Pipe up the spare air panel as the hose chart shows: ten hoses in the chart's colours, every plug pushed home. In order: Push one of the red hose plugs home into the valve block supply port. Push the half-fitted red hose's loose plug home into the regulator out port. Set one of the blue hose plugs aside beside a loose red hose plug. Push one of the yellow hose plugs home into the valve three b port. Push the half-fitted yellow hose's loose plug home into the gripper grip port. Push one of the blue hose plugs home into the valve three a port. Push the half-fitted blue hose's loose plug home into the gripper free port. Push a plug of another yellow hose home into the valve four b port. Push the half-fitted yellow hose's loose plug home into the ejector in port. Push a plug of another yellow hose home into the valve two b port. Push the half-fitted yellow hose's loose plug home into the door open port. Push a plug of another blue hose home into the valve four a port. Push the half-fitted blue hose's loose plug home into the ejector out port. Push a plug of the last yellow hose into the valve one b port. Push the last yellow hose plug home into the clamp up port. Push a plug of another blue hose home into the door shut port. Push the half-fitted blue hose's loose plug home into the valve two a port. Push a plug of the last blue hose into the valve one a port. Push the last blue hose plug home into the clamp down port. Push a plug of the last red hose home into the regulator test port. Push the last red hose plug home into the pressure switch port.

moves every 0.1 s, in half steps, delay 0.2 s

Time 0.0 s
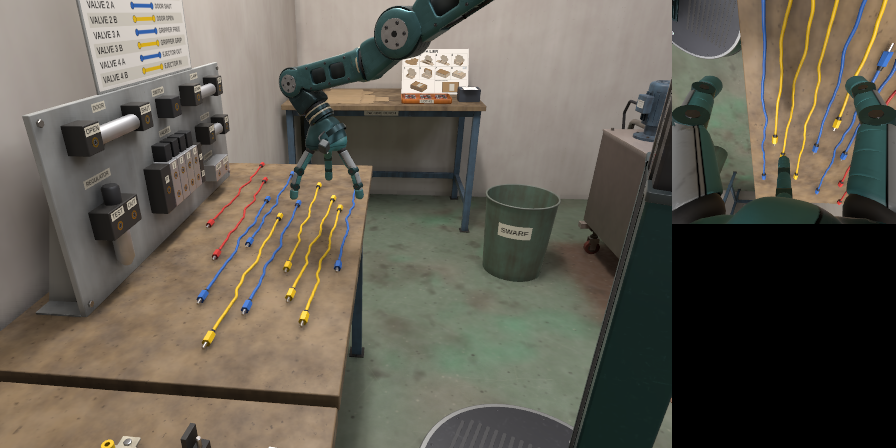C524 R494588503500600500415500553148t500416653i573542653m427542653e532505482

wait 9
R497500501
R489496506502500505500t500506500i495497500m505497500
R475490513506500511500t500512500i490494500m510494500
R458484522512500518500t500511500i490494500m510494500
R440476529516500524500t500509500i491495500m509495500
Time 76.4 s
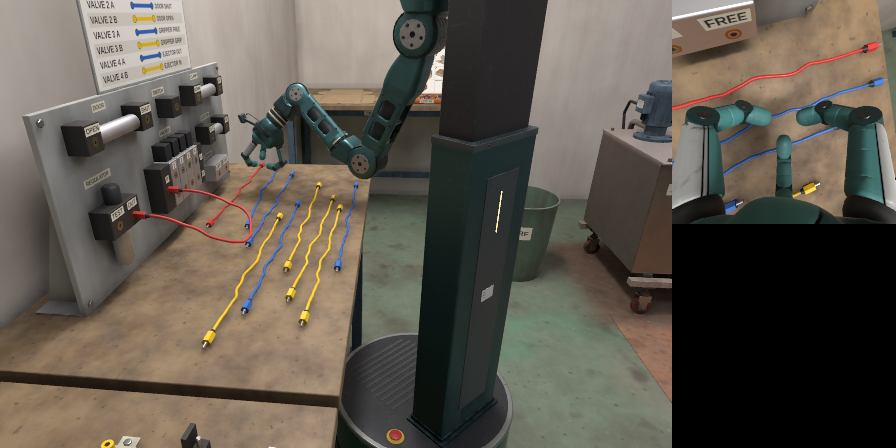C524 R443600584469590531578506562032t500475637i521512636m479512636e521587552

R486486392484476506500
R485486394485476505500
R486486392485474505500
R488486393485474505500
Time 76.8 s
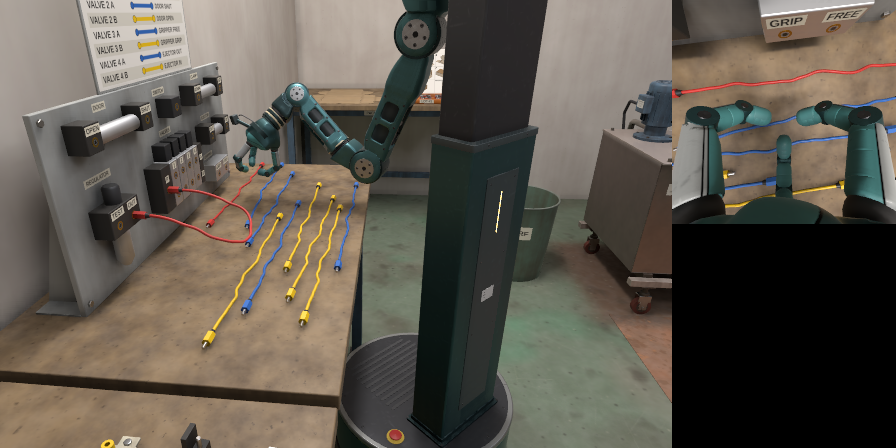C524 R439596560461591514565517574032t500475637i521512636m479512636e522588546

R490488394488476504500
R491486392488476504500
R493486391488474504500
R495486392487474501500
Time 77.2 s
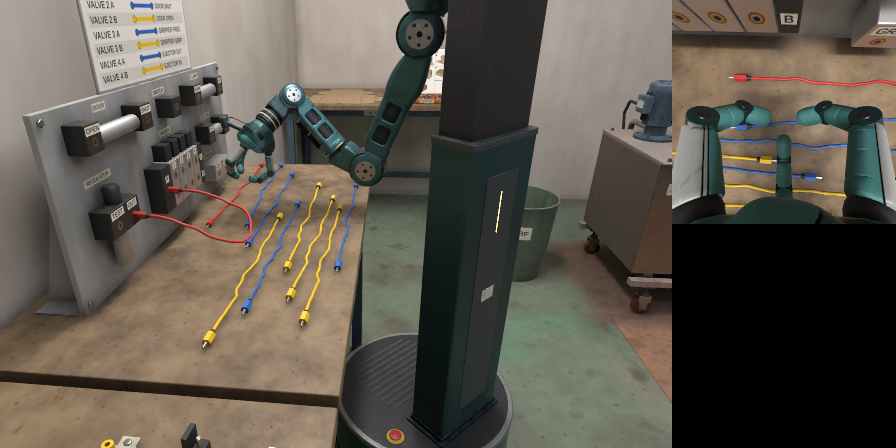C524 R437594536457590497550526583032t500475637i521512636m479512636e521588542

R499488393487476501500
R501488392488476502500
R504488391487476501500
R506488392487478501500
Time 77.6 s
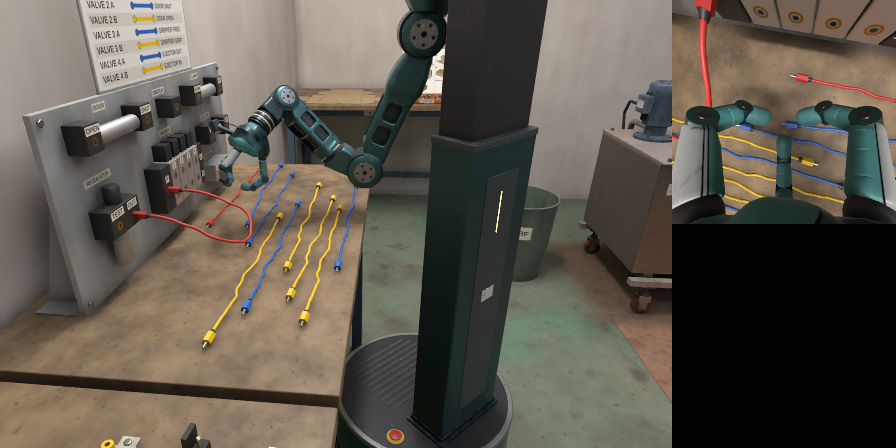C524 R437591512458589481534534588032t500475637i521512636m479512636e518587537

R508490393486478498500
R510492392486478498500
R512494392486480498500
R512496392484482498500
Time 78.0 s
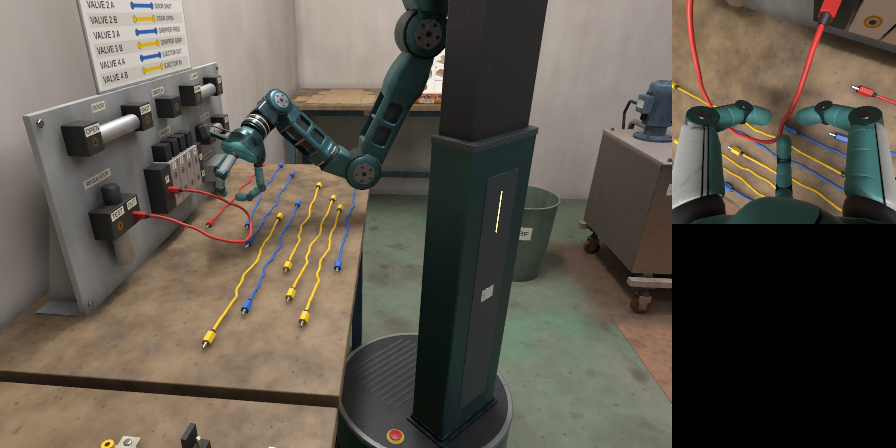C524 R438588487463587466519542589032t500475637i521512636m479512636e515586531

R510496392483484495500
R510500392483486495500
R509504391483488495500
R506510392483492493500
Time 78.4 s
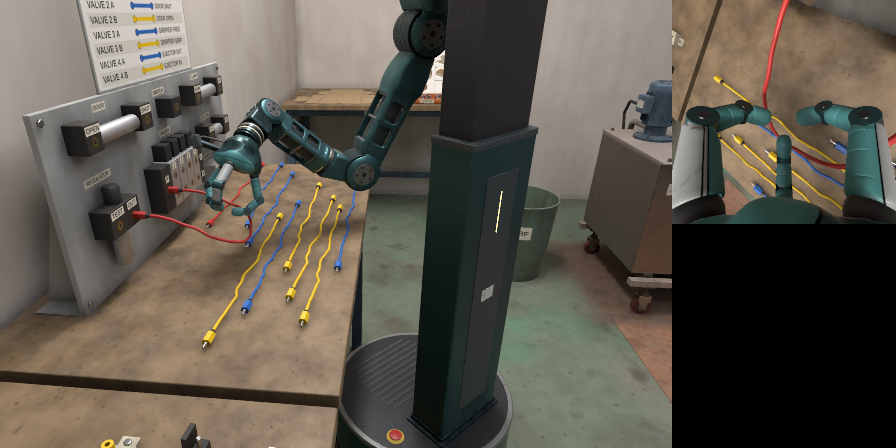C524 R441587463471583452509552585032t500475637i521512636m479512636e513584524

R501516394484496491500
R497524393484498491500
R498532395487502490500
R500538400489504491500
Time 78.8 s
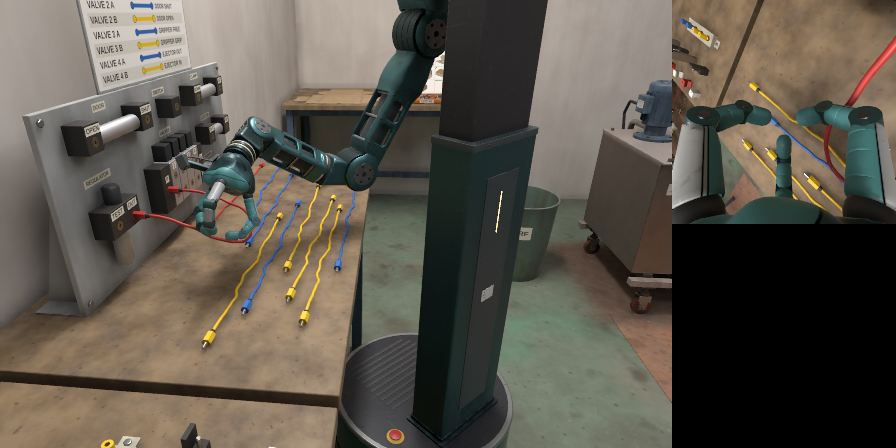C524 R443590439479579442508561579032t500475637i521512636m479512636e511582516

R503542408490504492500
R506548418492506492500
R506548438496506494500
R505544457497506497500
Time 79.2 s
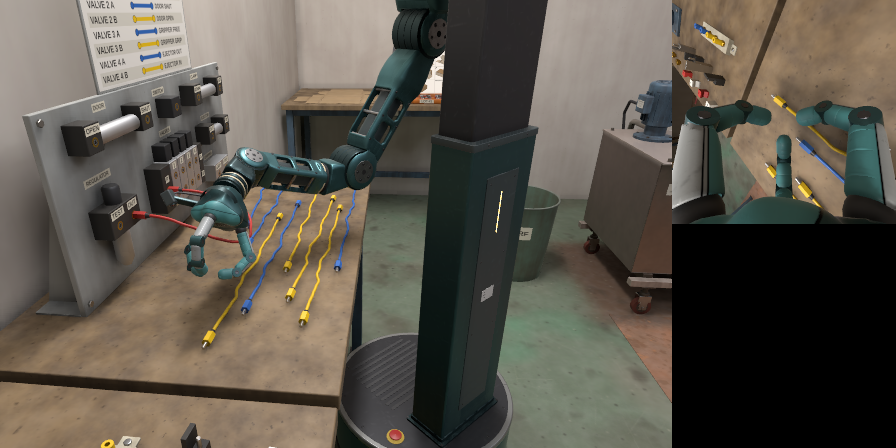C524 R444599417484576436514565574032t500475637i521512636m479512636e508578506

R502532475
R500522489500502500500
R500512496
hold
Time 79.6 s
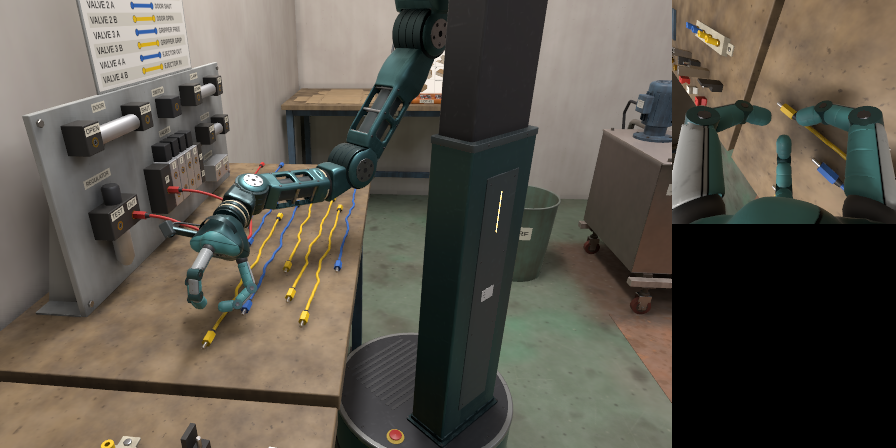C524 R445607408484575436519566573032t500475637i521512636m479512636e508575501

hold
hold
R500506496500494500500
R500512489500490500500
R501520483500486500500
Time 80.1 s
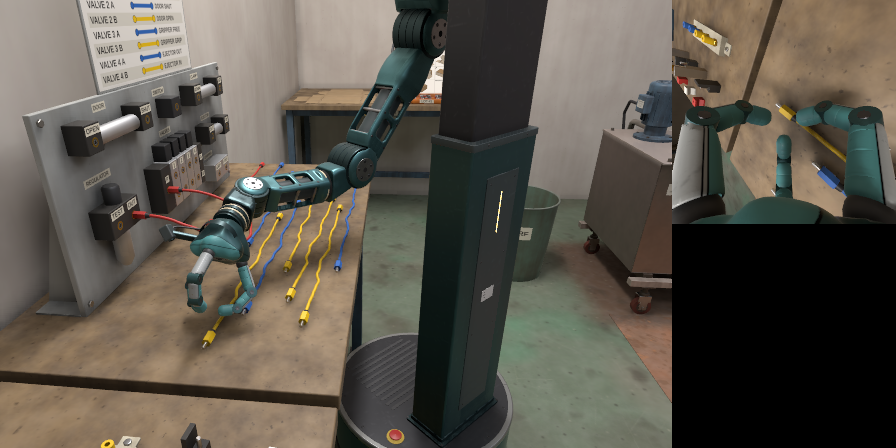C524 R445608408484575436519566573032t500475637i521512636m479512636e508574500

R501528481500486500500
R500528485500490500500
R499524491500494500500
R500516496
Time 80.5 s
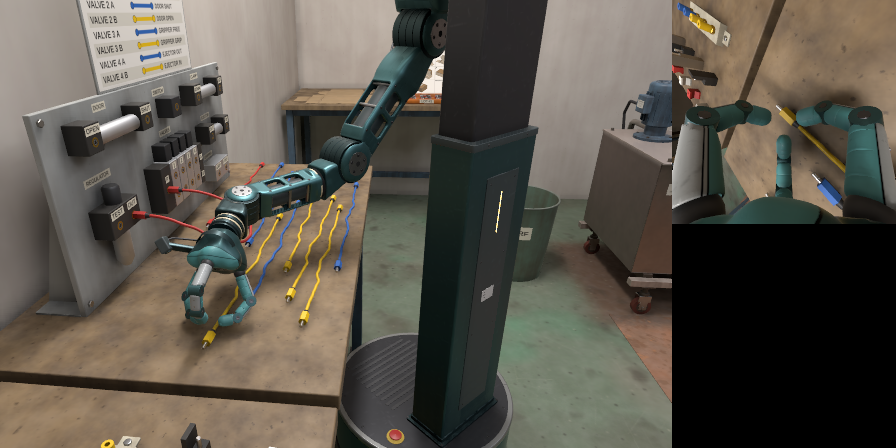C524 R445612405490575435512566574032t500475637i521512636m479512636e503569497

R500510500
hold
hold
Rt500503499i498499500m502499500
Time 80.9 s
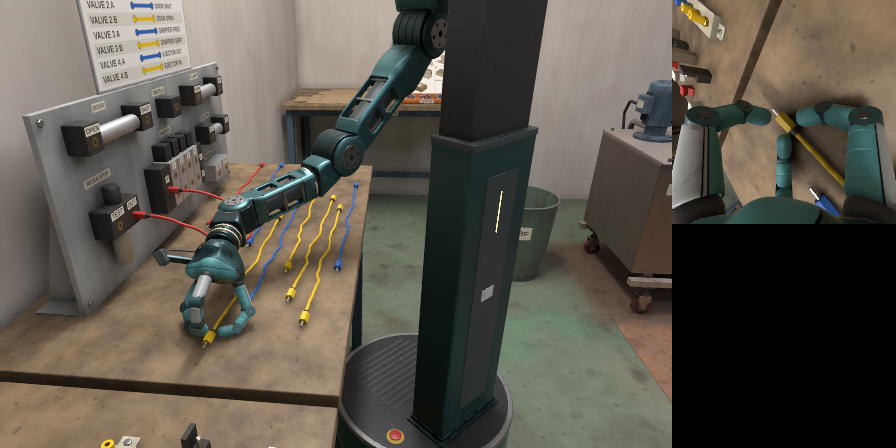C524 R445616403492575434510566574032t500475637i521512636m479512636e500565494

Rt500506499i496498500m504498500
hold
Rt500504500i496498500m504498500
R503506499t500503500i496498500m504498500
Rt500503500i496498500m504498500
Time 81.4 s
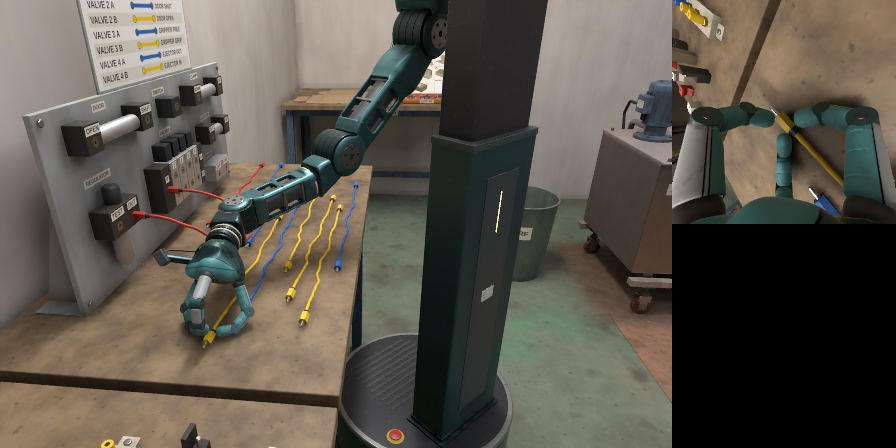C524 R445616403492575434510566574024t500480636i518510636m482510636e500565494

Rt500503500i496498500m504498500
Rt500504500i496498500m504498500
Rt500504500i501500500m499500500
Rt500504501
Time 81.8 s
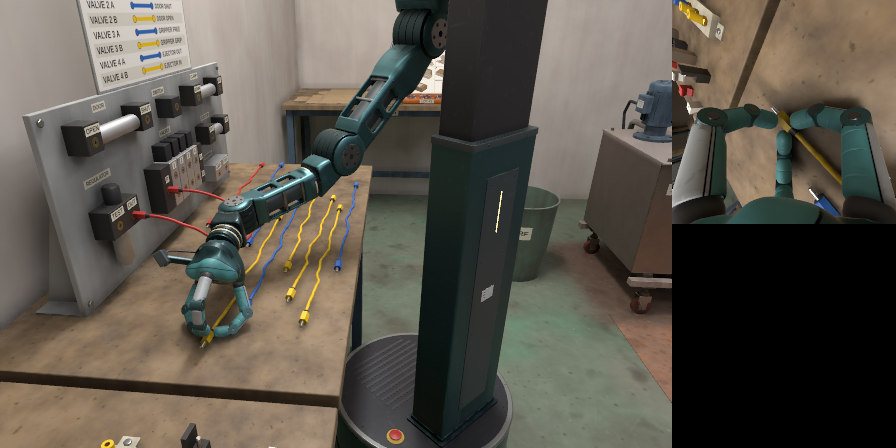C524 R445616403492575434510566574017t500484636i514508636m486508636e500565494

Rt500504500
Rt500504500
Rt500505500
Rt500504500
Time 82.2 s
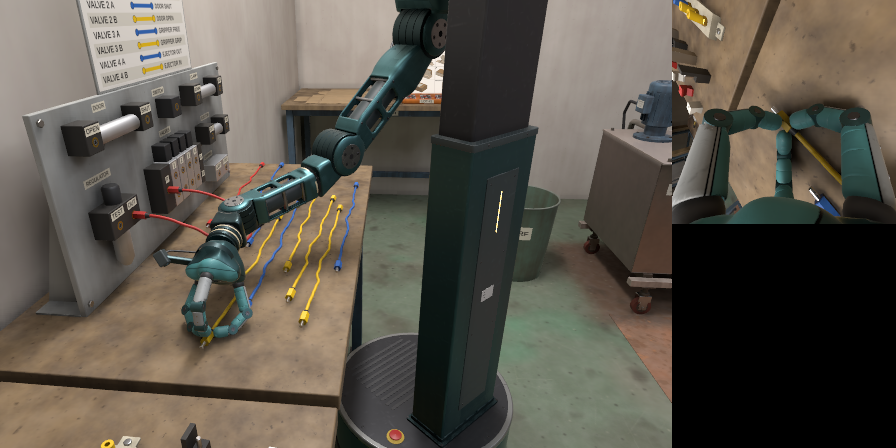C524 R445616403492575434510566574013t500489637i514508636m486508636e500565494

Rt500500499i498499499m502499499
Rt500501497i495497497m505497497
R501504503500498500500
Rt500503498i495497497m505497497
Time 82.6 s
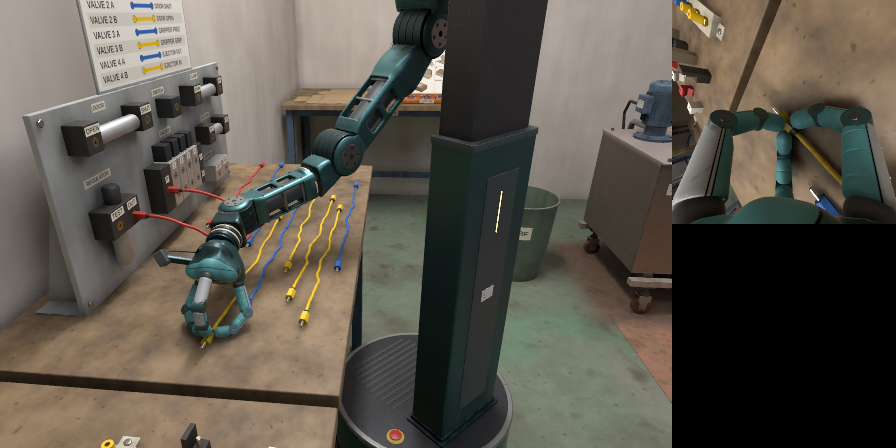C524 R445616403492575434510566574012t500492637i515509636m485509636e500565494

R500504500500500500500t500502500i494497497m506497497
Rt500502500i493496496m506496496
R502502501i493496495m507496495
R500496500t500503499i492495494m508495494
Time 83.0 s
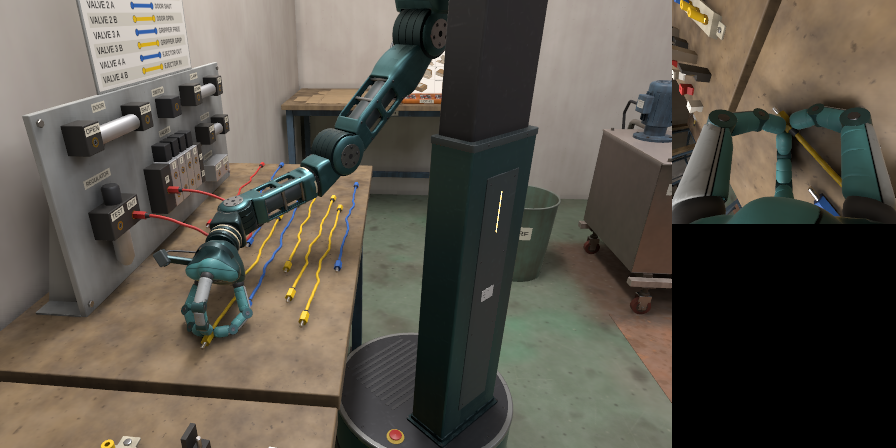C524 R445616403492575434509566574010t500493634i514508636m486508636e500565494

R500486500m509495494
R500474500i491495494
R502468501i491495493m509495493
R502470501
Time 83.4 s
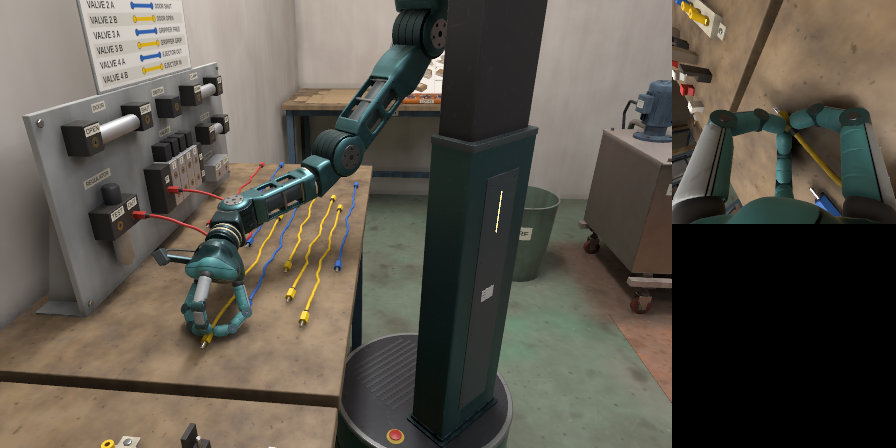C524 R445615403492575434509566574010t500494635i514508636m486508636e501566495

R500476500
R500488500t500501500
R499496502
hold
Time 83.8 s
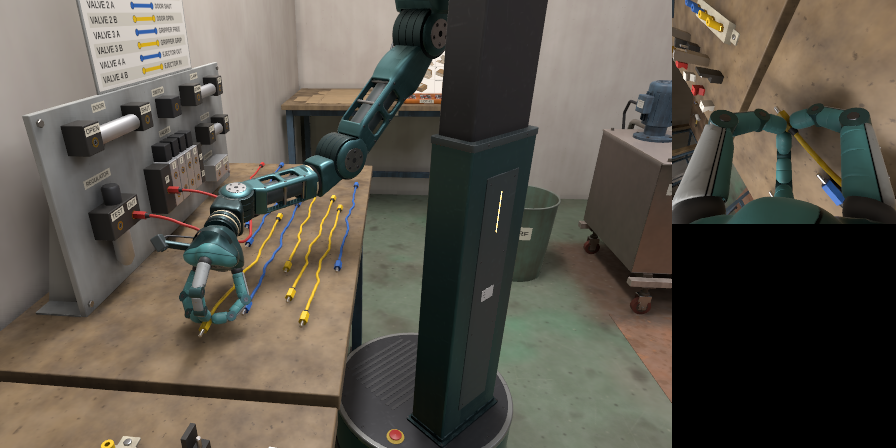C524 R445609403492575434509566574009t500494634i514508636m486508637e502568496

hold
Ri490494492
Rm510495492
hold
R500498500i489494491m511494491
R500486504498500499500t500502500i488493491m512494491
R500470511496500500500i488493490
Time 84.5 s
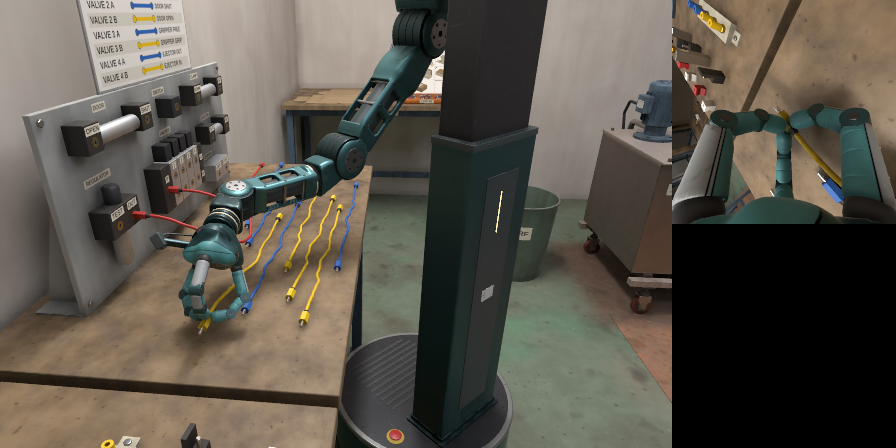C524 R445608403492575434509566574010t500494634i514508636m486508637e502568496

R499450528494500500500m512494490
R501434544489500500500
R510428560487498499500
R516428572489498500500
